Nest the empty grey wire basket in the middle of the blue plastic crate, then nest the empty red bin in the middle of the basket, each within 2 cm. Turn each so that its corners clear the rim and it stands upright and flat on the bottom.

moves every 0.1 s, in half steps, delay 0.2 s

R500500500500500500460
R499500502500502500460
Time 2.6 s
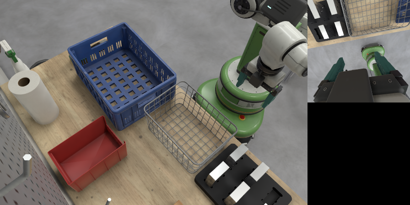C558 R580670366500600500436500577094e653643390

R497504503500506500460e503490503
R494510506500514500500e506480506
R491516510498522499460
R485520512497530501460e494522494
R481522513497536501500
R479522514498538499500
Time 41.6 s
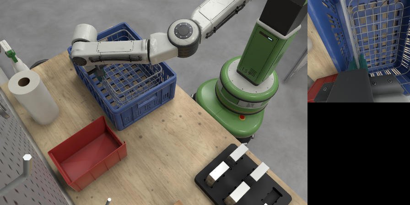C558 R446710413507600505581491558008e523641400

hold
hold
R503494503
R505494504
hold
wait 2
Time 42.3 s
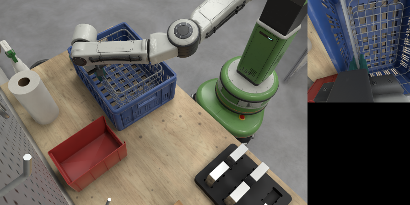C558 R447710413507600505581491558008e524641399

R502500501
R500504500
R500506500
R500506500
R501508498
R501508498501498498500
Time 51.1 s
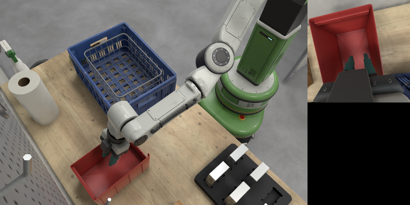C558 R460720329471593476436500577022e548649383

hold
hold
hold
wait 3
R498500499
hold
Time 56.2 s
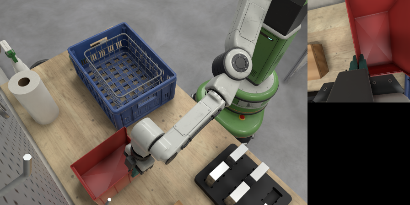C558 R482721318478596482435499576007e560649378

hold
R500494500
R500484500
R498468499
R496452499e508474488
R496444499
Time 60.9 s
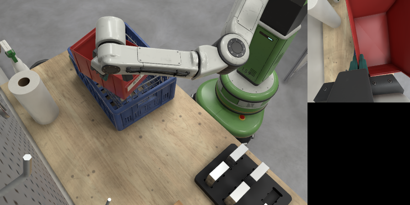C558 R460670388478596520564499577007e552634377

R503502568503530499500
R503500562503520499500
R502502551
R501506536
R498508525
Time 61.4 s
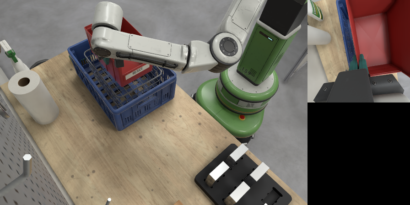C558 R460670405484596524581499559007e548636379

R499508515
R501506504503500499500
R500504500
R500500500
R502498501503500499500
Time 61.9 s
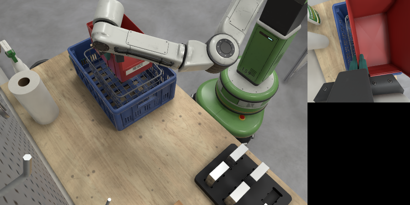C558 R460673410484596525581498559007e547638380

hold
hold
R500502500
R499510502
R499524502
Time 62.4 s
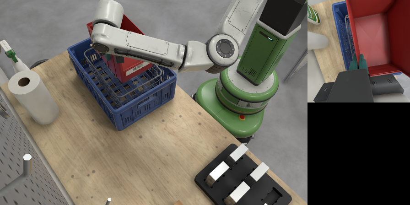C558 R460673410484596525581498559007e547638380

R499536502501500498500
R502546501
R501552503503500499500
R502556501503500499500
R502556501
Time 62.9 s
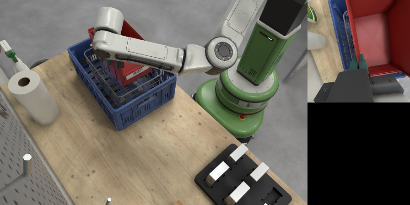C558 R460682410485596524581498559007e548644382

R502556501e504522508
R502556501503500499500
R502556501
R501554503
R499550502
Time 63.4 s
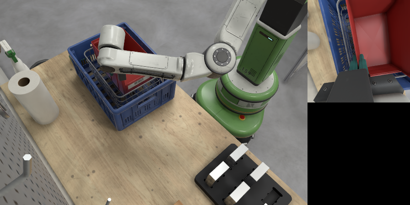C558 R460698410486596525581497559007e550651384

R501546503
R500536500
R502528501
R502518501
R502512501
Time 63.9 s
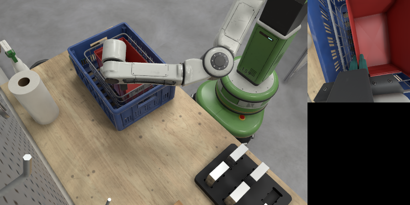C558 R460711410486596525581497559007e550657387

hold
hold
hold
R499498502
R497502501
R497506501
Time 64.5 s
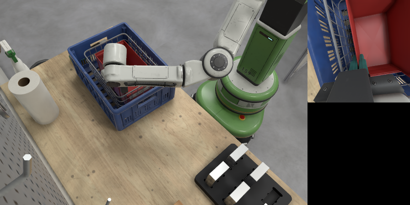C558 R460713410486596525581497559007e550658387

R500506500
R500504500
R500504500
R499504502
R500502500
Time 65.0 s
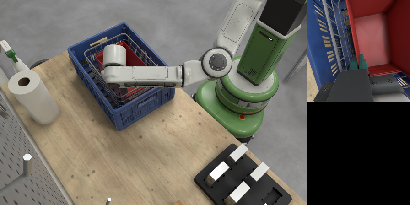C558 R459715410486596525581497559007e550659388

R500502500
R502502501
R502502501
R500502500
R500502500
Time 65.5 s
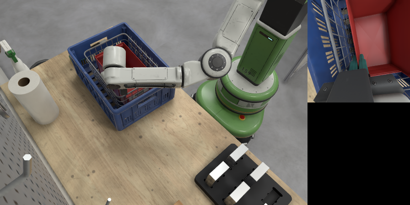C558 R459717410486596525581497559007e550659388

R500498500
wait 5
R501500503498500499514
R501500503498500499508
hold
hold
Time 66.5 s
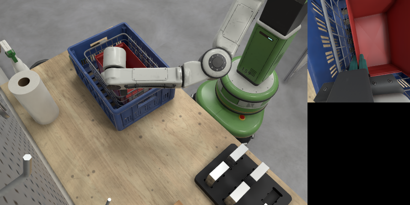C558 R459717410485596525581497559007e550660388

hold
R501496498
R501490496
R504480495
R504472493
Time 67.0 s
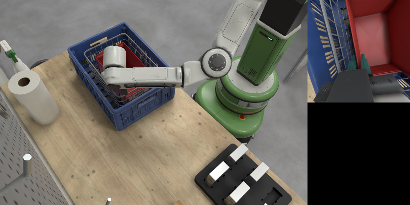C558 R459717410486596525581497559015e550659388

R506460489
R506450489
R508442488
R509436484501500498540
R511434480501500498540
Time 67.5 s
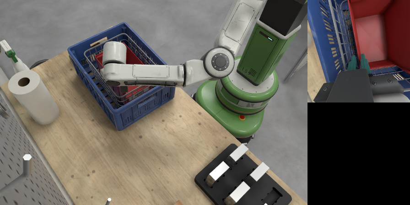C558 R460707407486596525581497559015e551655385

R513436481500500500540e509466480
R514438477500500500540
R513440473500500500540
R514444465500500500540
R518448459500500500540
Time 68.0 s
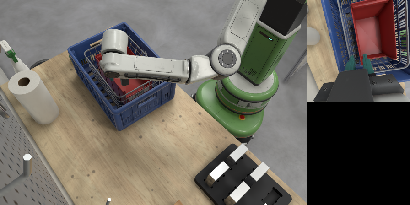C558 R464690402486596525581497559035e553647380

R519454454500500500540
R521460450500500500537
R520466452
R517470455
R513478466e509478490
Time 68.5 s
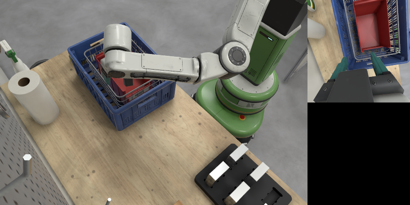C558 R468678390486596525581497559080e557641376

R507488479
R503494491
hold
hold
hold
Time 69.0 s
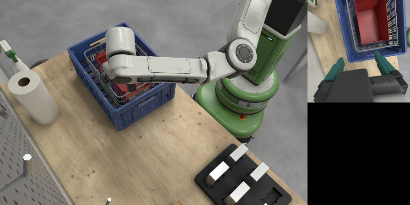C558 R471674384486596525581497559094e559638375

hold
hold
hold
hold
hold
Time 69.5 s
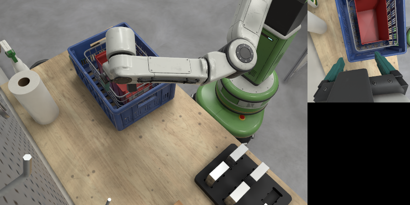C558 R471674384486596524581497559094e559638375

hold
hold
hold
hold
hold
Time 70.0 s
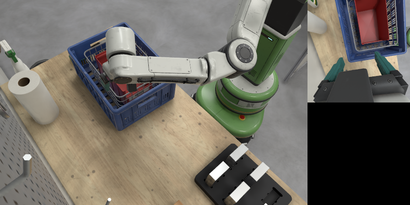C558 R471674384486596524581497559094e559638375

done
